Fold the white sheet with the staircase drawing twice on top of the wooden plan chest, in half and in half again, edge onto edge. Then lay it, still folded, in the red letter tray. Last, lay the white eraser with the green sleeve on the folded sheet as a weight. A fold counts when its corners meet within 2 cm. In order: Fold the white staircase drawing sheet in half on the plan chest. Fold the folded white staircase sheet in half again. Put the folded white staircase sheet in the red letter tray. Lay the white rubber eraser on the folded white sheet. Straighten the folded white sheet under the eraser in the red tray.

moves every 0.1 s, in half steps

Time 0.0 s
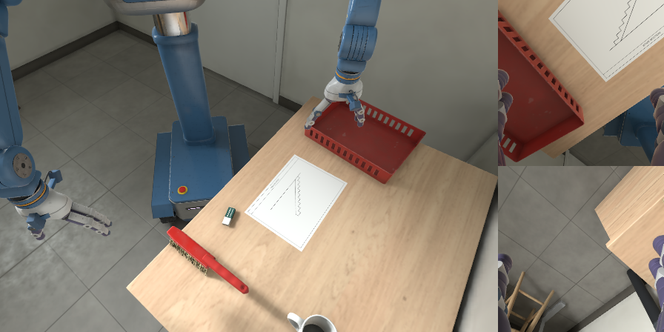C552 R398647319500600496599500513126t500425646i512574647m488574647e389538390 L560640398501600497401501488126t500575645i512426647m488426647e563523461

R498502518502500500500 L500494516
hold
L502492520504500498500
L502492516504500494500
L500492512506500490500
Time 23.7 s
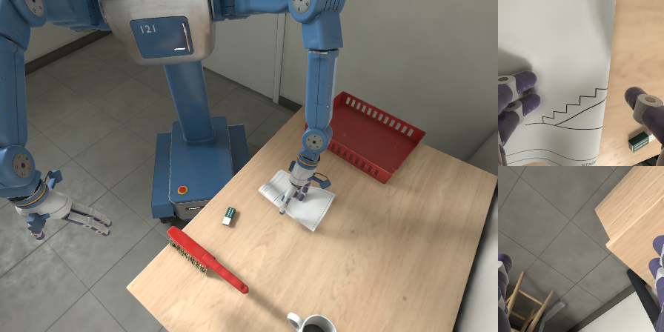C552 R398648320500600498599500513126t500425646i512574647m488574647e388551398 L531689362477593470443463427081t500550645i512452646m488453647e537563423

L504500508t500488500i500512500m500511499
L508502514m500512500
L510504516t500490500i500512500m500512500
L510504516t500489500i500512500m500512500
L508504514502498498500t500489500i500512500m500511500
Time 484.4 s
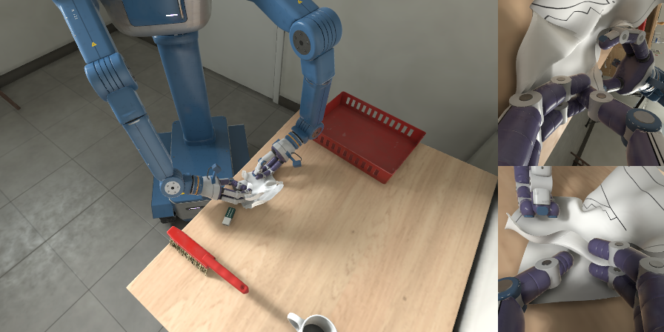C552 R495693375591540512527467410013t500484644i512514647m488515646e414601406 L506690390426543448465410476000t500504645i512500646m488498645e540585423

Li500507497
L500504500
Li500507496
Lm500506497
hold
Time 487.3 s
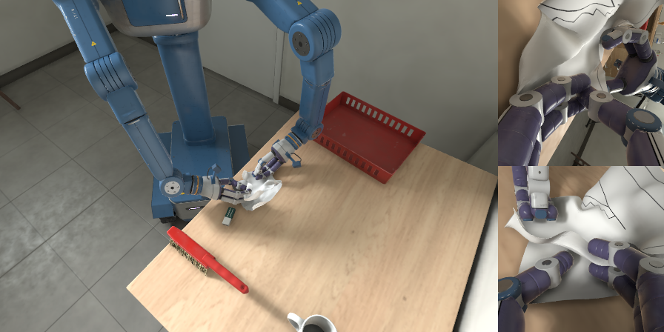C552 R495693375591541512526468409013t500484645i512514647m488515646e414600406 L505691390426543448464410476000t500504645i512500646m488499645e539585423

R482484508512506502500i500499500m500499500
R470480506512506502500
R460476507512506502500
R452472505514506502500
R448462505514506504500
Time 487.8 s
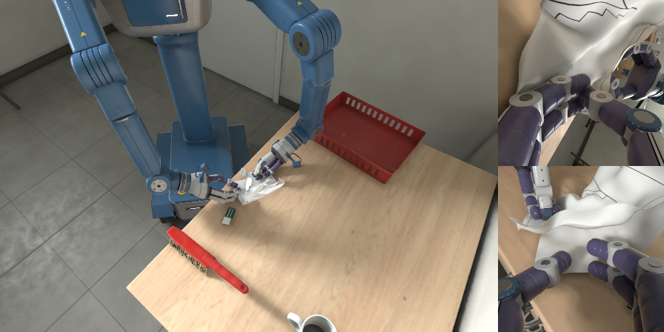C552 R485689375590542511520481404014t500483645i512513647m488514646e413591401 L506691390426543449464410476000t500504645i512500646m488499645e539585423

R450456505514506508500t500497500i500505500m500505500
R458450503514506510500
R476464502i500505500
hold
hold
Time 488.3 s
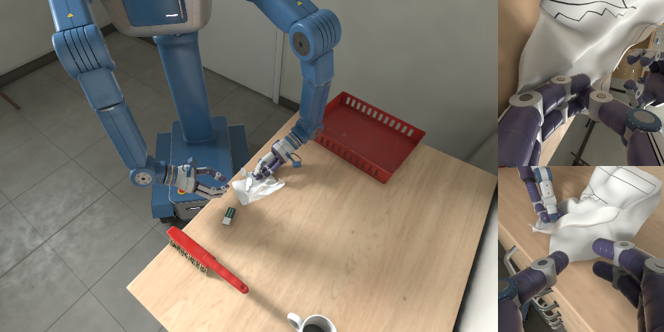C552 R478681374588545511517489402022t500480645i512519647m488518646e412578397 L506691390426543449464410476000t500504645i512500646m488499645e539585423

R500496504500500500500 L498498502500500500500
hold
R500496506
L500498502
hold
hold
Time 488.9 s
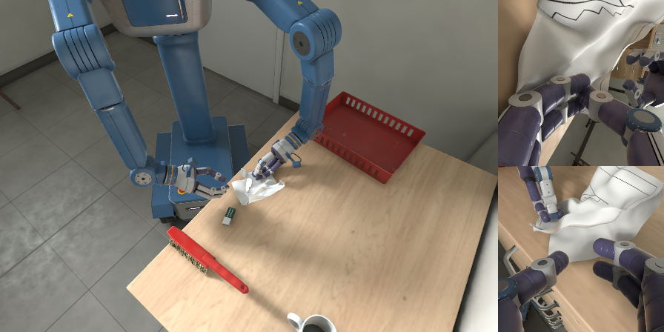C552 R478681374588546511517489402022t500480645i512519647m488519646e412578397 L505691390426543449464410476000t500504645i512500646m488499645e540585423

hold
L504480504
L510458508502498498500
L522448518508494490500
L530446526512490484500
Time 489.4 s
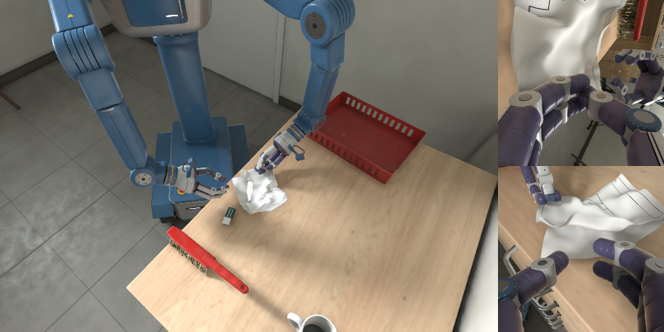C552 R478682374588546511517489402022t500480645i512519647m488519646e412578397 L509683392430548448461413471000t500504645i512500646m488499645e545575426

L537446531514486480500
L537448531516486480500
L532454529516488482500
L528462526512492486500
L518476518506496492500
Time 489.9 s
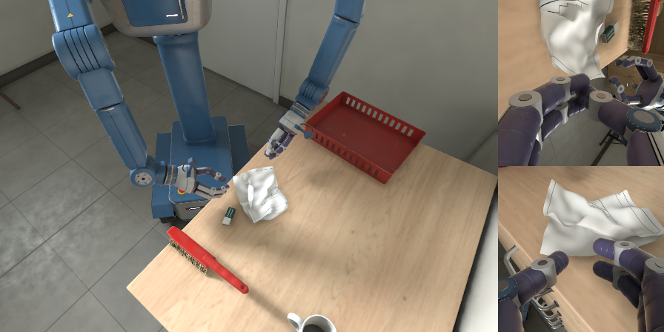C552 R478681374588546511517489402022t500480645i512519647m488519646e412578397 L516673398443563448453423458000t500504645i512500646m488498645e563558450

Lt500499499i500499499m500500501
L504496506502500500500t500501500i500496500m500498501
Li500497500
Li500499500
Lt500499499m500501499
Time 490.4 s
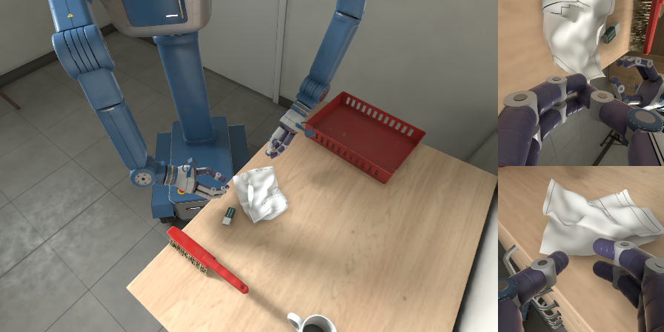C552 R478682374588546511517489402022t500480645i512519647m488519646e412578397 L517672398444565448452424457000t500505645i512497646m488497646e565557453

hold
L504494506i500501500
hold
L504494508
hold
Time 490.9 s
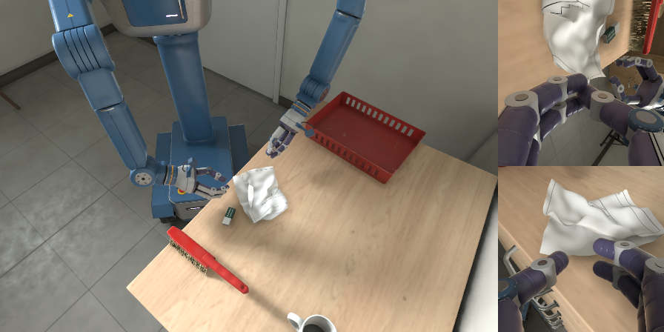C552 R478682374588546511517489402022t500480645i512519647m488519646e412578397 L517672399444565448452424457000t500505644i512498646m488497646e565557454

hold
hold
R512504512494492494500
R522514518486486490500
R528518520484484490500 Li500499500
